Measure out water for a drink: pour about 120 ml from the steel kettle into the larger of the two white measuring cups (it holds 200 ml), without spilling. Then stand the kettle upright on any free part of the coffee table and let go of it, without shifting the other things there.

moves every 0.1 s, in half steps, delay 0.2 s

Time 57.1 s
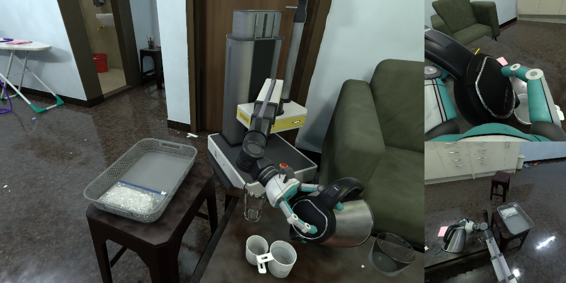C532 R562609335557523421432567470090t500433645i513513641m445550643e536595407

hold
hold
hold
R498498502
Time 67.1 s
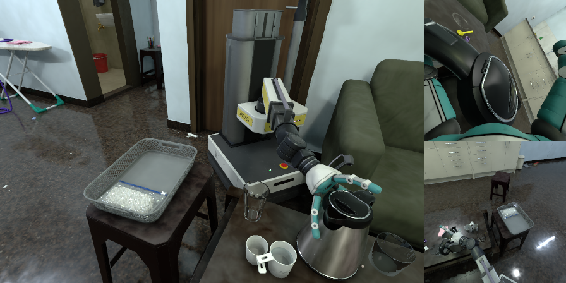C532 R589606341544521413422461451142t500400634i587550634m405555629e566594420

Rm502499502
hold
Rm501499501
Rm501499501
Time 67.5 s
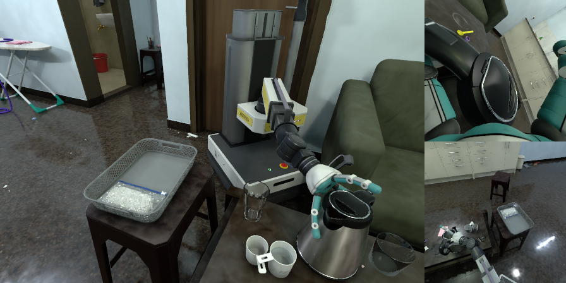C532 R589606341544521413422461451142t500400634i587550634m406555629e566594420

Rm502499501
hold
hold
hold
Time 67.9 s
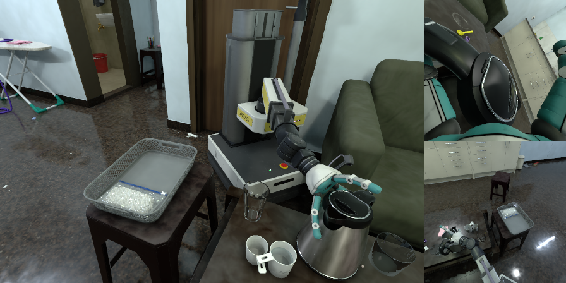C532 R589606341544521413422461451142t500400634i587550634m407554631e566594420

Rm499500499
hold
Rm498501499
hold
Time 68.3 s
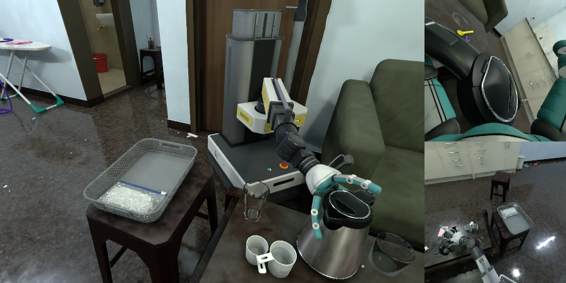C532 R589606341544521413422461451142t500400634i587550634m409553632e566594420

hold
hold
hold
R502498500m501499500
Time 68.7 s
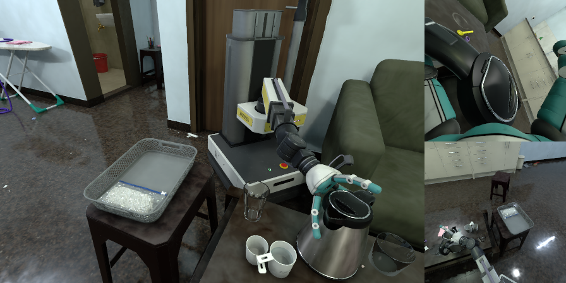C532 R589606341544521413422461451142t500400634i587550634m406554630e566594420

hold
hold
hold
R496498507
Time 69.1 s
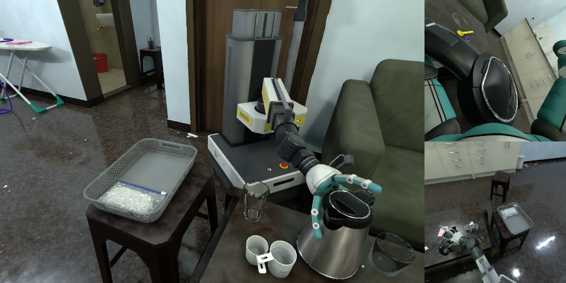C532 R589606341544520413422461451142t500400634i587550634m408553631e566594420

R493498515
R487500526m497501498
R481500533m498501499
R475500542m500501500
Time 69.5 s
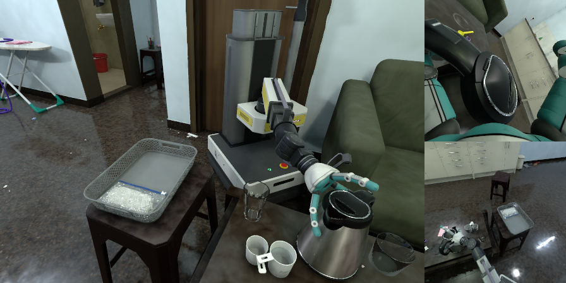C532 R588606342544520413422461451142t500400634i587550634m409552632e565594421

R474498550m502499501
R473498554m503498502
R471500553m503498502
R474500548m503498502
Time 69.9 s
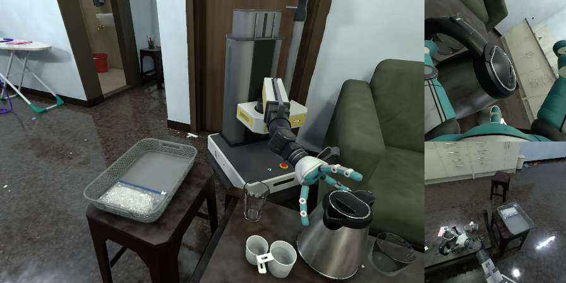C532 R583606352544520413422461451142t500400634i587550634m409553632e562594429

R479500541m503498502
R486500530m502499501
R490500520
hold
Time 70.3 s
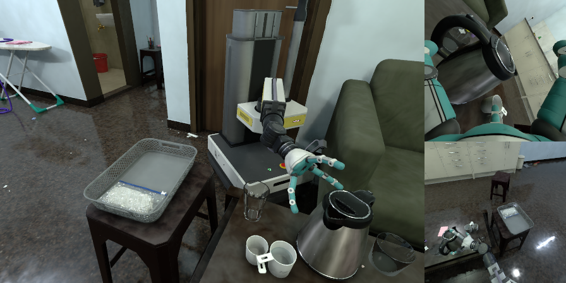C532 R579606361544520413422461451142t500400634i587550634m412550634e558594439

R497500504
hold
hold
hold
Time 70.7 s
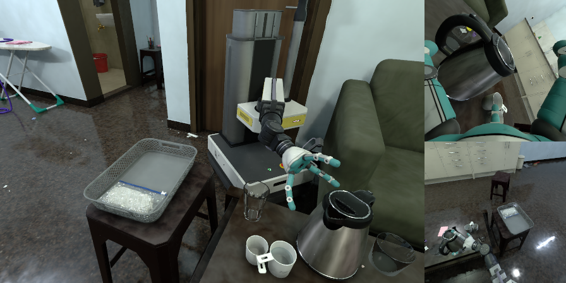C532 R578606363544520413422461451142t500400634i587550634m413550634e557594441

hold
hold
hold
hold
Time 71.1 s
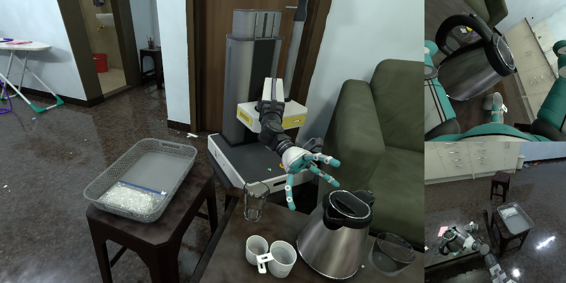C532 R578606363544520413422461451142t500400634i587550634m413550634e557594441

hold
hold
hold
hold
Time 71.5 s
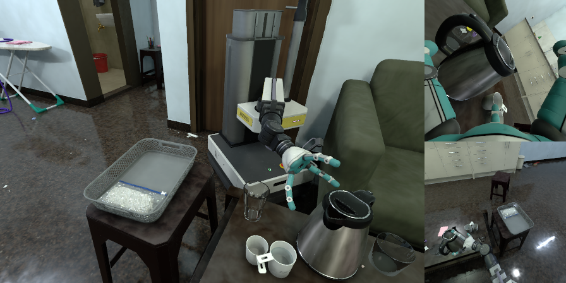C532 R578606363544520413422461451142t500400634i587550634m413550634e557594441

hold
hold
hold
hold
